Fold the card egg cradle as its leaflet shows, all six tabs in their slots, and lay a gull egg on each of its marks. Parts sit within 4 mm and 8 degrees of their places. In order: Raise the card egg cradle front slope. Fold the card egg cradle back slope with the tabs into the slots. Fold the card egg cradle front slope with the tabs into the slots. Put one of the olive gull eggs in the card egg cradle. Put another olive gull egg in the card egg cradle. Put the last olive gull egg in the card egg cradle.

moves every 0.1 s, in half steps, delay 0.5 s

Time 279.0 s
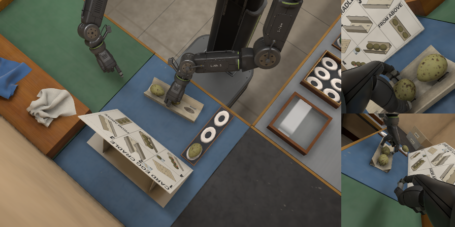C572 R441836409500600500559500419000t527566579i524592602m505534554r492532549l482531546e453755484 L504850381500600501552499586046t513493605i521434605m505434605r491464547l482465543e590786402

Lr500500504
Lr500500502
Ll500500501
Ll500500501
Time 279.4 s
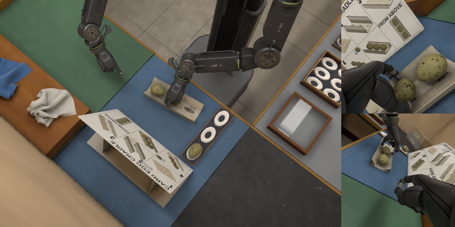C572 R441836409500600500559500419000t527566579i524592602m505534554r492532549l482531546e453755484 L504850381500600501552499586049t513492605i520431605m505431605r491465550l481466546e590786402

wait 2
L502496502
L504494502
L504492502
L504492502
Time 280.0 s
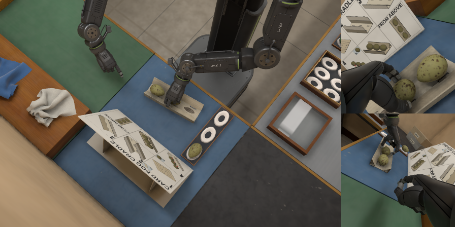C572 R441836409500600500559500419000t527566579i524592602m505534554r492532549l482531546e453755484 L504850381500600501552499586048t513491605i520431605m505431605r491466555l482468550e590786402

L502492500
L502490500
L502482500r500500501
L500474500
L500466502
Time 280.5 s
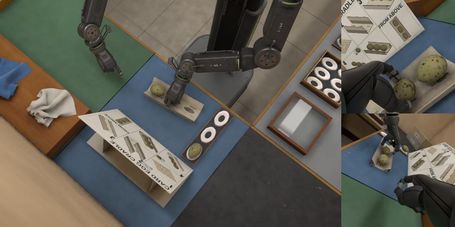C572 R441836409500600500559500419000t527566579i524592602m505534554r492532549l482531546e453755484 L504849381500600501552499586048t513491605i520431605m505431605r491466555l482468550e591786401

L500464502
L500462502
L502464502
L502472502
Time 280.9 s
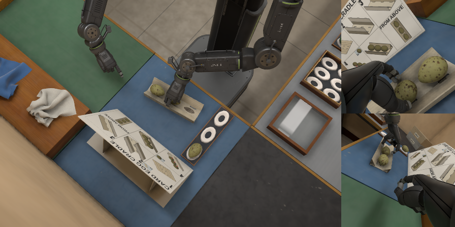C572 R441836409500600500559500419000t527566579i524592602m505534554r492532549l482531546e453755484 L504848381500600500552500586048t513491605i520431605m505431605r491466555l482468550e591785401

hold
L502492500
hold
hold
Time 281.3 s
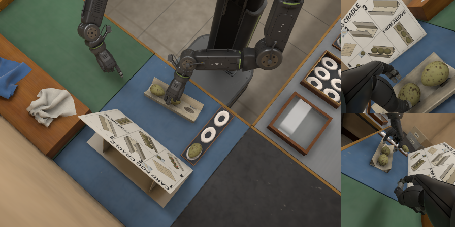C572 R441836409500600500559500419000t527566579i524592602m505534554r492532549l482531546e453755484 L504842381500600501552500586048t513491605i520431605m505431605r491466556l482468550e592785400

hold
L504498498498502500500t500505500i500494500m500494500
L504496496498504500500t500508500i500492500m500492500
L506494492500508500500t500507500
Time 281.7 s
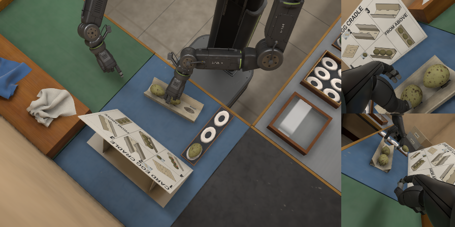C572 R441836409500600500559500419000t527566579i524592602m505534554r492532549l482531546e453755484 L504840381500600501552499586048t513491605i520431605m505431605r491466556l482468550e592785400

L509490488500510500500
L511486484500516502500e517484473
L513482479500520502500
L515478473500524500500
L517476469500526500500
L518474465500530500500
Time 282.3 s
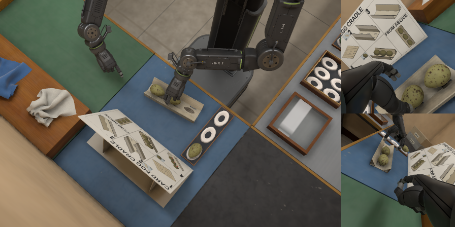C572 R441836409500600500559500419000t527566579i524592602m505534554r492532549l482531546e453755484 L504840380500600500553500585062t513498605i520424605m506424605r491466556l482468550e593784399

L518472461500534500500
L518468457500538500500
L522468453500540500500
L522464449500542500500
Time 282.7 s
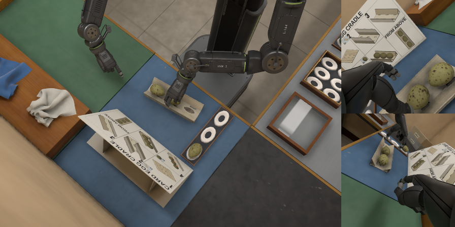C572 R441836409500600500559500419000t527566579i524592602m505534554r492532549l482531546e453755484 L506837377500600500562500578064t513499605i520423605m505423605r491466556l482468550e597781393

L524462449502544500500
L525458447502546500500
L527456447500548502500
L527456447500550502500
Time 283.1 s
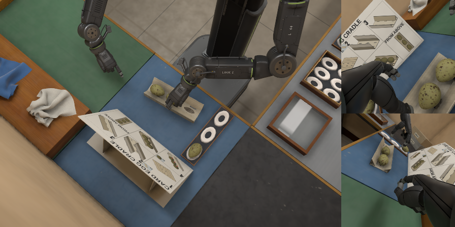C572 R441836409500600500559500419000t527566579i524592602m505534554r492532549l482531546e453755484 L508833371500600500575500566064t513499605i520423605m505423605r491466556l482468550e602776386

L527454445500550502500
L529454445500550500500
L529454443500550500500
L527454443500550500500
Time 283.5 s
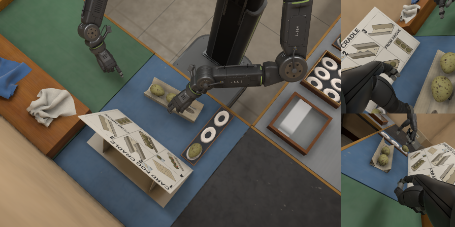C572 R441836409500600500559500419000t527566579i524592602m505534554r492532549l482531546e453755484 L512827363501600500588499547064t513499605i520423605m505423605r491466556l482468550e607767378

L525456443502550500500
L523454443502550502500
L523454443502550502500
L523454445500548502500
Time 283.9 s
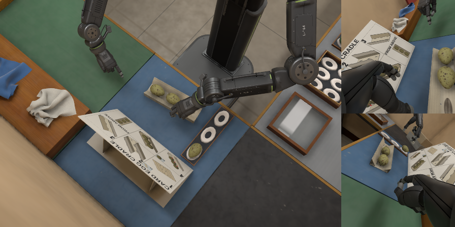C572 R441836409500600500559500419000t527566579i524592602m505534554r492532549l482531546e453755484 L515822356500600500597500525064t513499605i520423605m505423605r491466556l482468550e610760373

L523456447500548502500
L522458449500546500500
L522460451500546500500
L520462453500542500500
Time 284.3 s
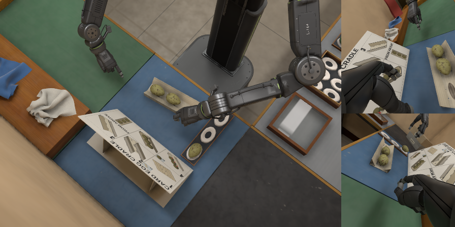C572 R441836409500600500559500419000t527566579i524592602m505534554r492532549l482531546e453755484 L520815346501600500600499496064t513499605i520423605m505423605r491466556l482468550e610751368

L518466457500540500500
L516468463500536500500
L515470469500534500500
L513474473500530500500e450474490
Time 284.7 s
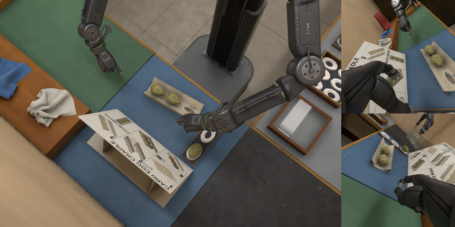C572 R442836409500600500559500419000t527566579i524592602m505534554r492532549l482531546e453755484 L523809338500600500597500474064t513499605i520423605m505423605r491466556l482468550e607750367

L511476472498526500500e452470490
L511480476498522500500e456474492
R502498502 L509482480498518500500e460476494
L507486488500514500500e466480496
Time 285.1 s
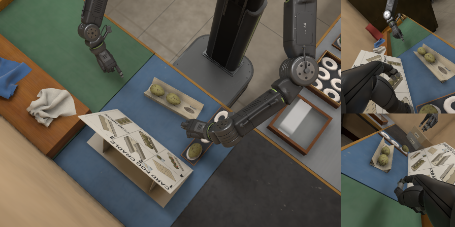C572 R441836409500600500559500419000t527566579i524592602m505534554r492532549l482531546e453755484 L526804331500600500589500454064t513499605i520423605m505423605r491466556l482468550e601747365

L504490494500510500500e472482497
hold
hold
hold
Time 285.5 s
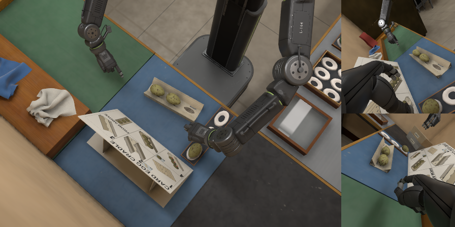C572 R441836409500600500559500419000t527566579i524592602m505534554r492532549l482531546e453755484 L527800326500600500580500441064t513499605i520423605m505423605r491466556l482468550e594743363

hold
hold
hold
hold
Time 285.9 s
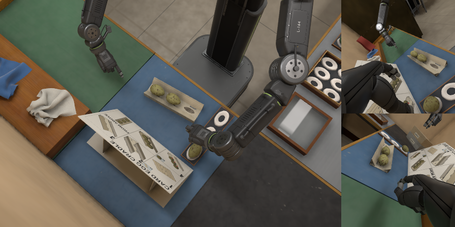C572 R441836409500600500559500419000t527566579i524592602m505534554r492532549l482531546e453755484 L528799325500600500577501436064t513499605i520423605m505423605r491466556l482468550e591741363

L502498506
hold
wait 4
L502502504
R502496502e496504502 L502508504e492510502
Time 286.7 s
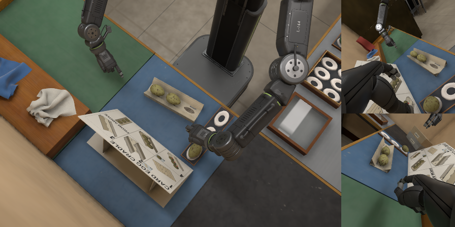C572 R442836409500600500559500419000t527566579i524592602m505534554r492532549l482531546e453755484 L528799325500600500577500436064t513499605i520423605m505423605r491466556l482468550e591741363

Re492508506 L502516504e492518502
Re488512509 L502522502e492526500
Re487514511 L502528502e492532500
Re485518513 L502534502e492538502
Re485520513 L502540504e492544502
Re483522515 L502546504e492548502
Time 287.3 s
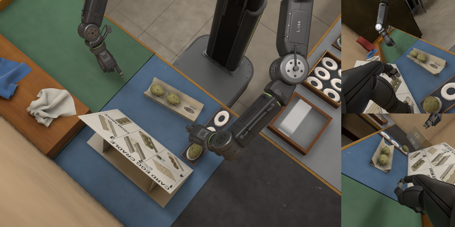C572 R442836409500600500559500419000t527566579i524592602m505534554r492532549l482531546e453756485 L528800325500600500577501436064t513499605i520423605m505423605r491466556l482468550e592742363

Re483524515 L500550504e492552502
Re483526515 L500554502e490556502
Re483528515 L500558502e490560502
Re485530515 L502560502e492562502
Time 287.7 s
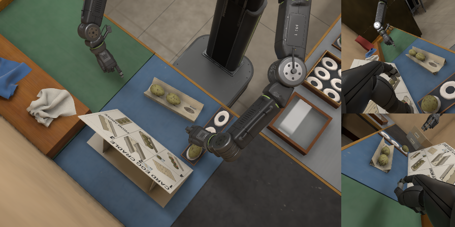C572 R442836409500600500559500419000t527566579i524592602m505534554r492532549l482531546e450758487 L528805325500600500577501436064t513499605i520423605m505423605r491466556l482468550e592747363

Re485530513 L502560504e492562502
Re487530513 L502560504e492560502
Re489530512 L502560504e492560502
Re490532510 L502558502e492560502
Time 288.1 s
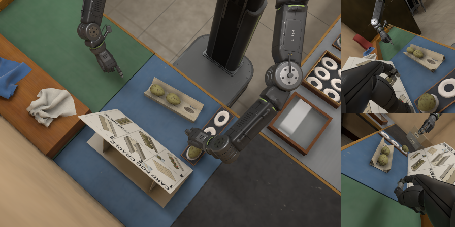C572 R442836409500600500559500419000t527566579i524592602m505534554r492532549l482531546e448760489 L528812325500600500577501436064t513499605i520423605m505423605r491466556l482468550e591753363

Re490532510 L502556502e492560500
Re492532510 L502552502e494558500
Re492530508 L502548502e494554500
Re494528506 L502544504e494548500
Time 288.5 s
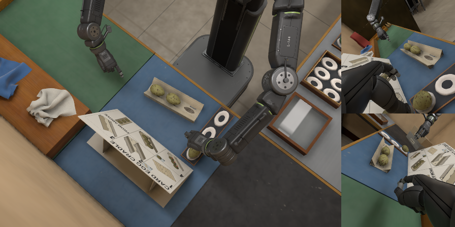C572 R442836409500600500559500419000t527566579i524592602m505534554r492532549l482531546e445765492 L528822325500600500577501436064t513499605i520423605m505423605r491466556l482468550e591762363

R502500502e496524504 L502538504e494540500
Re496522502 L502532504e492534502
Re498518500 L502526502e492528502
L502520502e492522502
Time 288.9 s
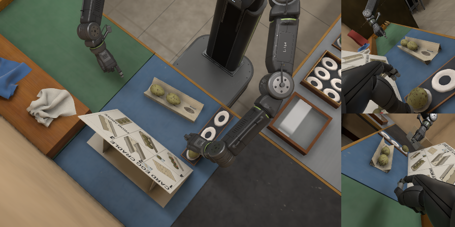C572 R442836409500600500559500419000t527566579i524592602m505534554r492532549l482531546e443770495 L528832325500600500577501436064t513499605i520423605m505423605r491466556l482468550e591773363

hold
hold
hold
R502500502
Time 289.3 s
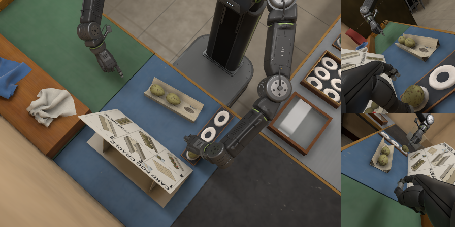C572 R442836409500600500559500419000t527566579i524592602m505534554r492532549l482531546e443773496 L528837325500600500577501436064t513499605i520423605m505423605r491466556l482468550e591779363

hold
hold
L502506504
L504512504
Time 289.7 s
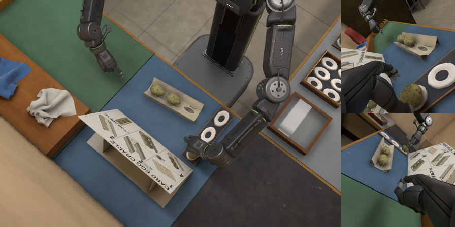C572 R442836409500600500559500419000t527566579i524592602m505534554r492532549l482531546e442774496 L528839325500600500577500436064t513499605i520423605m505423605r491466556l482468550e591780363

L504518504e490502502
L504520504e490500502
L504522504
L504522502
L504522504
L504522504
L504522502
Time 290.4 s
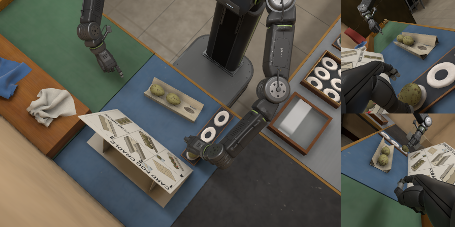C572 R442836409500600500559500419000t527566579i524592602m505534554r492532549l482531546e442774496 L528841325500600500577501436064t513499605i520423605m505423605r491466556l482468550e591781363

L502522502
L502516502
hold
hold
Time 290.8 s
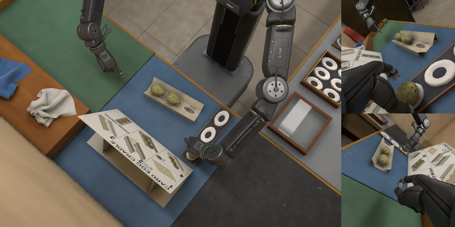C572 R442836409500600500559500419000t527566579i524592602m505534554r492532549l482531546e442774496 L528844325499600500577501436064t513499605i520423605m505423605r491466556l482468550e590782363

hold
hold
Lt500496500i500505500m500505500
hold
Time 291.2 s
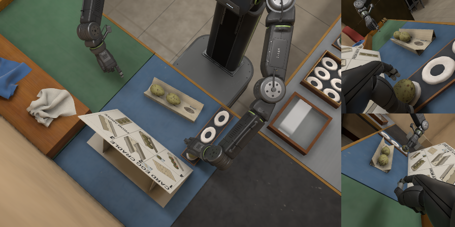C572 R442836409500600500559500419000t527566579i524592602m505534554r492532549l482531546e442774496 L528847325500600500577501436064t513499605i520423605m505423605r491466556l482468550e588783364

Lt500496500i500505500m500505500
Lt500496500i500505500m500505500
Lt500496500i500505500m500505500
Lt500496500i500505500m500505500
Lt500496500i500505500m500505500
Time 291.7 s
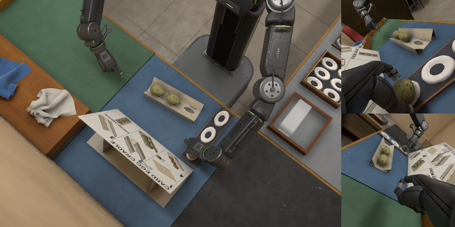C572 R442836409500600500559500419000t527566579i524592602m505534554r492532549l482531546e442774496 L528848325500600500577501436058t513497605i520426605m505426605r491466556l482468550e588783364

Lt500496500i500505500m500505500
Lt500496500i500505500m500505500
Lt499500500i500505500m500505500
Lt500497500i500501500m500501500
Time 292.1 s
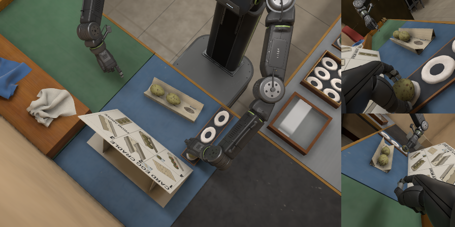C572 R442836409500600500559500419000t527566579i524592602m505534554r492532549l482531546e442774496 L528848325500600500577500436049t513493605i520432605m505431605r491466556l482468550e588783364

Lt500492499i500502499m500502499r500500498l500499499
Lt501488499i500502499m500502499l501500498
Lt501490499i499503499m500503499r500500497l501500498
Lt501490499i499506500m500506499l501500498
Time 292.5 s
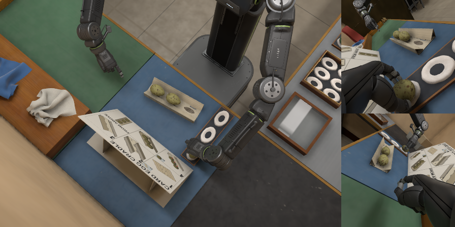C572 R442836409500600500559500419000t527566579i524592602m505534554r492532549l482531546e442774496 L528848325500600500577501436041t513491605i520437606m505437605r491466556l482468550e588783364

Lr500500498l501500498
Lr500500498
Lr500500498l500500498
L502500502
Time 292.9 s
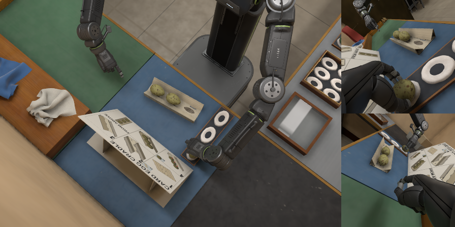C572 R442836409500600500559500419000t527566579i524592602m505534554r492532549l482531546e442774496 L529848325500600500577500436040t513488605i520436605m505436605r491466554l482467548e588783364

Li500505499r500500498l500500498
hold
Lt500490499r500499498l500499499
hold
hold
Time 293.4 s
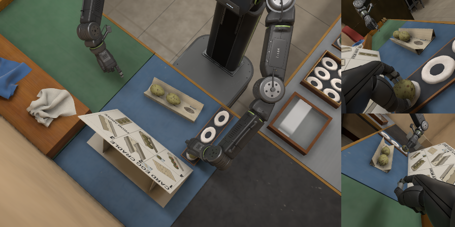C572 R442836409500600500559500419000t527566579i524592602m505534554r492532549l482531546e442774496 L528848325500600500577500436039t513489605i520437606m505437605r492466551l482467545e588783364

L502496504
L502494504r500499499l500499499
L502492504
L502490504
L502488504
L502490504r500499499
L502492504
